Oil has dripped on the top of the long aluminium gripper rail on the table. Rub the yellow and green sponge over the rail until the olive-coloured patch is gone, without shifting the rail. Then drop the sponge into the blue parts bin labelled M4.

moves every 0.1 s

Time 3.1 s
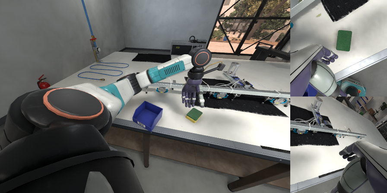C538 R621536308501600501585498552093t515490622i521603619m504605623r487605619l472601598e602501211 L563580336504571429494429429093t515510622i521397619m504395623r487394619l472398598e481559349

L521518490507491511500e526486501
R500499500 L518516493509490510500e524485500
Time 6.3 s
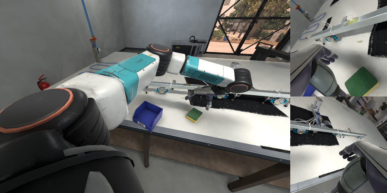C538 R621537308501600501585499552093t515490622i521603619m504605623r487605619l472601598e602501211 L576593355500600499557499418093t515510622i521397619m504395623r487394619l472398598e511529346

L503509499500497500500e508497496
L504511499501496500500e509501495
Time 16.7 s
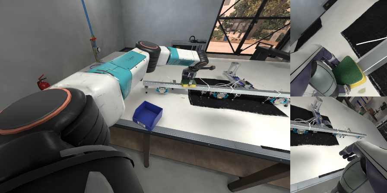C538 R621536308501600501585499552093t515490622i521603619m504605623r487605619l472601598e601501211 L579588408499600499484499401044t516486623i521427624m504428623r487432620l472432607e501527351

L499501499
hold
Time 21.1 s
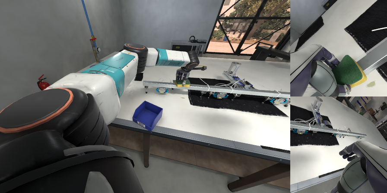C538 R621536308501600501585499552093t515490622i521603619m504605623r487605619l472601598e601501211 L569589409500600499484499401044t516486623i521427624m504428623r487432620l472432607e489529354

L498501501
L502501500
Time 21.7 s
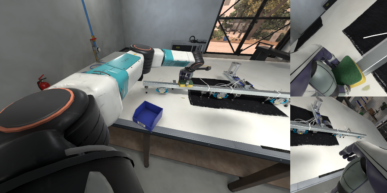C538 R621536308501600501585498552093t515490622i521603619m504605623r487605619l472601598e602501211 L574589409500600499484499401044t515486623i520427624m504428623r487432620l472432607e495530352

L523501495
L522501496
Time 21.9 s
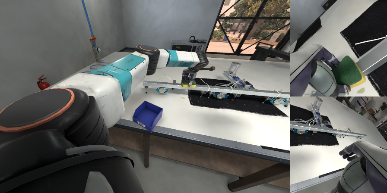C538 R621536308501600501585498552093t515490622i521603619m504605623r487605619l472601598e601501211 L581589407500600499484499401044t515486623i520427624m504428623r487432620l472432607e500530351

L521501496
L518501497
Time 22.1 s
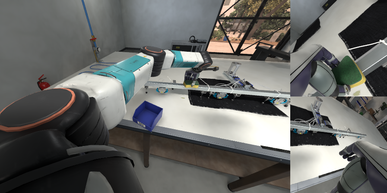C538 R621536308501600501585498552093t515490622i521603619m504605623r487605619l472601598e602501211 L585589407500600499484499401044t515486623i520427624m504428623r487432620l472432607e506531349

L513501498
L503501499
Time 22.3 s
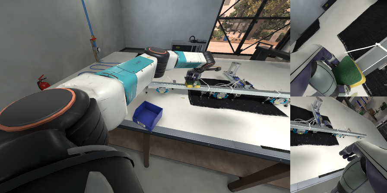C538 R621536308501600501585498552093t515490622i521603619m504605623r487605619l472601598e601501211 L587589406499600499484499401044t515486623i520427624m504428623r487432620l472432607e509531347

L493501501
L485501503
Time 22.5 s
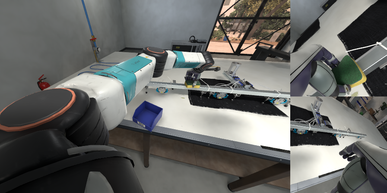C538 R621536308501600501585499552093t515490622i521603619m504605623r487605619l472601598e601501211 L586589406500600499484499401044t516486623i521427624m504428623r487432620l472432607e508531348

L479501504
L476501505
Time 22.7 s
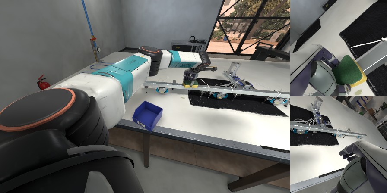C538 R621536308501600501585499552093t515490622i521603619m504605623r487605619l472601598e601501211 L581589407500600499484499401044t516486623i521427624m504428623r487432620l472432607e503531350

L475501505
L475501504
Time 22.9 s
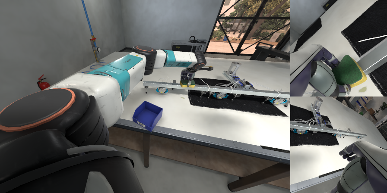C538 R621536308501600501585499552093t515490622i521603619m504605623r487605619l472601598e601501211 L576589408500600499484499401044t516486623i521427624m504428623r487432620l472432607e498531352

L476501504
L480501504
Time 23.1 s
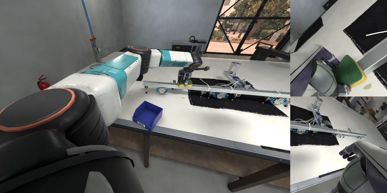C538 R621536308501600501585499552093t515490622i521603619m504605623r487605619l472601598e602501211 L571589409500600499484499401044t516486623i521427624m504428623r487432620l472432607e492530353

L485501503
L495501501
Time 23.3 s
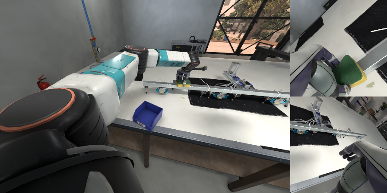C538 R621536308501600501585499552093t515490622i521603619m504605623r487605619l472601598e601501211 L569589409500600499484499401044t516486623i521427624m504428623r487432620l472432607e489530354

L505501499
L513501498
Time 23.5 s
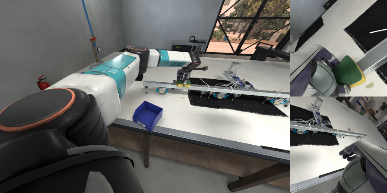C538 R621536308501600501585498552093t515490622i521603619m504605623r487605619l472601598e602501211 L571589409500600499484499401044t516486623i520427624m504428623r487432620l472432607e491531354

L519501497
L522501496
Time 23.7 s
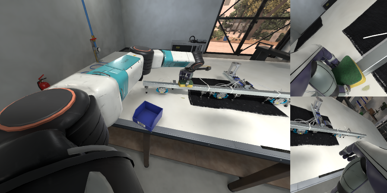C538 R621536308501600501585498552093t515490622i521603619m504605623r487605619l472601598e602501211 L574589409500600499484499401044t515486623i520427624m504428623r487432620l472432607e495531352

L523501495
L522501496
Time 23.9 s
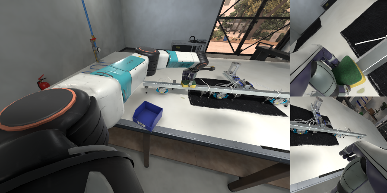C538 R621536308501600501585498552093t515490622i521603619m504605623r487605619l472601598e602501211 L581589407500600499484499401044t515486623i520427624m504428623r487432620l472432607e500531351

L521501496
L517501497
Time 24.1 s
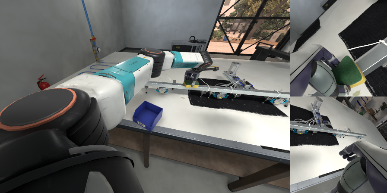C538 R621536308501600501585498552093t515490622i521603619m504605623r487605619l472601598e601501211 L585589407500600499484499401044t515486623i520427624m504428623r487432620l472432607e506532349

L513501498
L503501499
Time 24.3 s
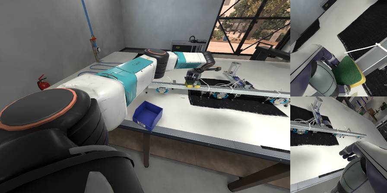C538 R621536308501600501585498552093t515490622i521603619m504605623r487605619l472601598e601501211 L587589406500600499484499401044t515486623i520427624m504428623r487432620l472432607e509532347

L493502501
L485501503
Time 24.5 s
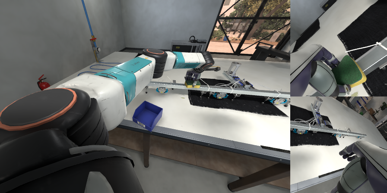C538 R621536308501600501585499552093t515490622i521603619m504605623r487605619l472601598e601501211 L585589406500600499484499401044t516486623i521427624m504428623r487432620l472432607e507532348

L481501504
L477501504
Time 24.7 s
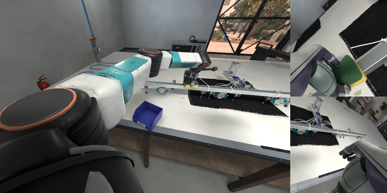C538 R621536308501600501585499552093t515490622i521603619m504605623r487605619l472601598e601501211 L583589407500600499484499401044t516486623i521427624m504428623r487432620l472432607e503532350

L475501504
L474501505
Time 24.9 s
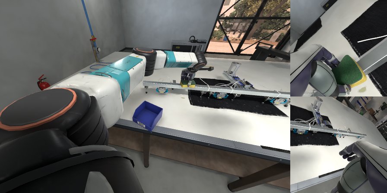C538 R621536308501600501585499552093t515490622i521603619m504605623r487605619l472601598e601501211 L578589408500600499484499401044t516486623i521427624m504428623r487432620l472432607e498532352

L475502505
L476502504
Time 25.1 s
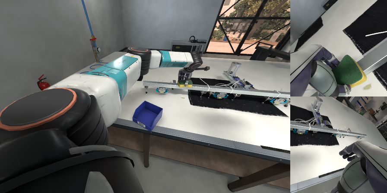C538 R621536308501600501585499552093t515490622i521603619m504605623r487605619l472601598e601501211 L571589409500600499484499401044t516486623i521427624m504428623r487432620l472432607e493532353

L478501504
L481501504
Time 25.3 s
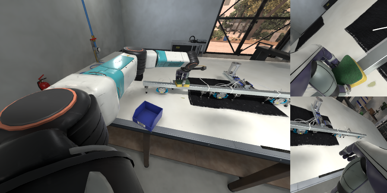C538 R621536308501600501585499552093t515490622i521603619m504605623r487605619l472601598e601501211 L567589410500600499484499401044t516486623i521427624m504428623r487432620l472432607e488532354

L485502503
L491502501
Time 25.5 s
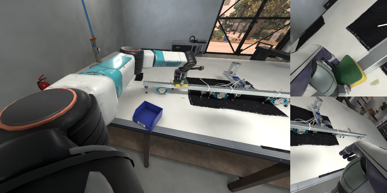C538 R621536308501600501585499552093t515490622i521603619m504605623r487605619l472601598e601501211 L565589410500600499484499401044t516486623i521427624m504428623r487432620l472432607e485532355

hold
hold
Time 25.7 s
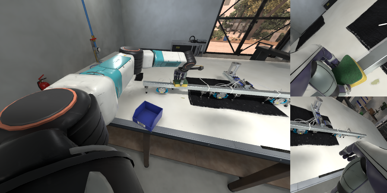C538 R621536308501600501585499552093t515490622i521603619m504605623r487605619l472601598e601501211 L565589410500600499484499401044t516486623i521427624m504428623r487432620l472432607e485532355

L499495500
L498491500
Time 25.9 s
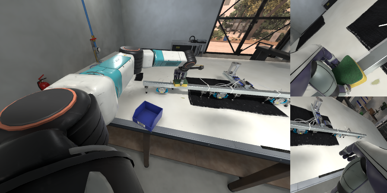C538 R621536308501600501585499552093t515490622i521603619m504605623r487605619l472601598e601501211 L565589410500600499484499401044t516486623i521427624m504428623r487432620l472432607e485531355

L498487499
L497484498
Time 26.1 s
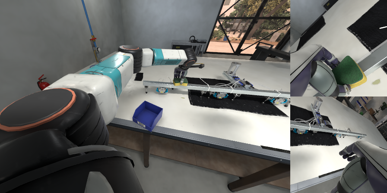C538 R621536308501600501585499552093t515490622i521603619m504605623r487605619l472601598e601501211 L564585409500600499484499401044t516486623i521427624m504428623r487432620l472432607e484530355

L494484494500502500500
L490487489500504500500
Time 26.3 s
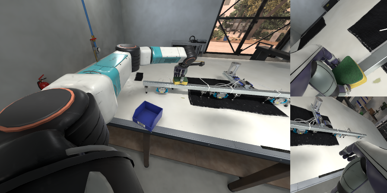C538 R621536308501600501585499552093t515490622i521603619m504605623r487605619l472601598e601501211 L563582408500600499482499402044t516486623i521427624m504428623r487432620l472432607e482529355

L486493485500504500500
L485497484500504500500
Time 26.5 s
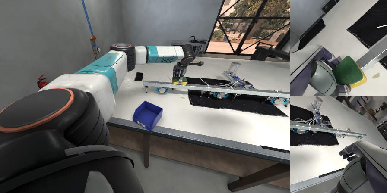C538 R621536308501600501585499552093t515490622i521603619m504605623r487605619l472601598e601501211 L559581404500600499479499402044t516486623i521427624m504428623r487432620l472432607e477529355

L485500484500505500500
L485501485499504500500
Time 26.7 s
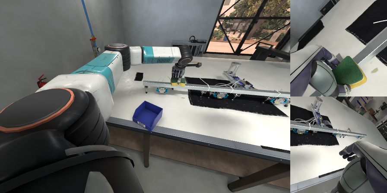C538 R621536308501600501585499552093t515490622i521603619m504605623r487605619l472601598e601501211 L557581402500600500476500403044t516486623i521427624m504428623r487432620l472432607e471529356

L486500486499503500500
L487499487500503500500
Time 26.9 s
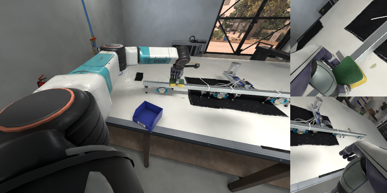C538 R621536308501600501585499552093t515490622i521603619m504605623r487605619l472601598e601501211 L553581398500600499473499404044t516486623i521427624m504428623r487432620l472432607e467529355

L489499490500503500500
L492499492
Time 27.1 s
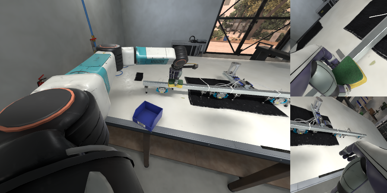C538 R621536308501600501585499552093t515490622i521603619m504605623r487605619l472601598e602501211 L551581396500600500471500404044t516486623i521427624m504428623r487432620l472433607e463529355

L497499496499501500500
L499500499
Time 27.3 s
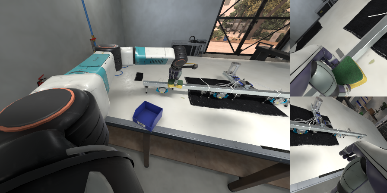C538 R621536308501600501585499552093t515490622i521603619m504605623r487605619l472601598e601501211 L551581395500600499471499404044t516486623i521427624m504428623r487432620l472433607e462529355

hold
hold
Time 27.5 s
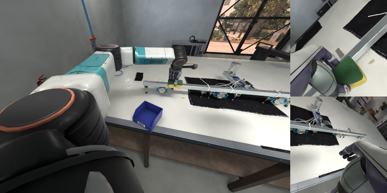C538 R621536308501600501585499552093t515490622i521603619m504605623r487605619l472601598e601501211 L550581395500600499471499404044t516486623i521427624m504428623r487432620l472433607e462529355

L496500498500501500500
L493501496500502500500
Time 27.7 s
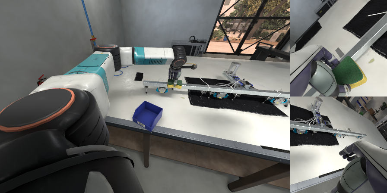C538 R621536308501600501585499552093t515490622i521603619m504605623r487605619l472601598e601501211 L550581395500600499470499405044t516486623i521427624m504428623r487432620l472433607e461529355

L490502494500502500500
L487503492500503500500
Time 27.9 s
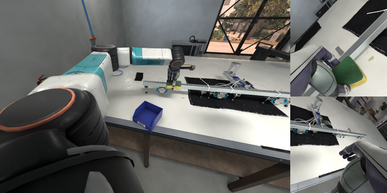C538 R621536308501600501585499552093t515490622i521603619m504605623r487605619l472601598e601501211 L547582393500600499468499405044t516486623i521427624m504428623r487432620l472433607e459529355

L484504491500503500500
L483504489500504500500
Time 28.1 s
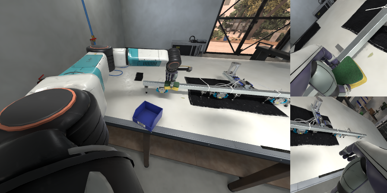C538 R621536308501600501585499552093t515490622i521603619m504605623r487605619l472601598e601501211 L543583391500600499465499406044t516486623i521427624m504428623r487432620l472433607e455530354

L482504487500504500500
L481505486500504500500
